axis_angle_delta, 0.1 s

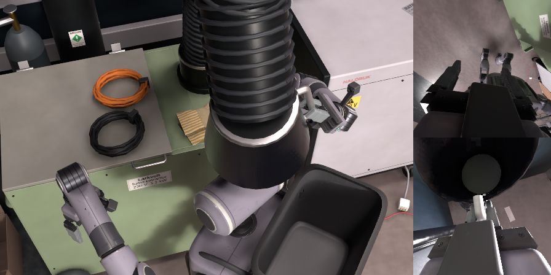R -36 -144 1476, 28 67 69, -83 53 -19, 20. L 379 250 1182, 0 0 -100, 0 -100 0, 94. Camera -262 692 2416, 33 -53 -78, -87 -50 -2

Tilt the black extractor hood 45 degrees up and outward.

right position: -4.4 1.6 1.1; rotation: 0.61 0.77 0.18 5.5; gripper: 0.0
left position: -0.3 0.1 0.1; rotation: -0.51 -0.86 -0.03 0.3
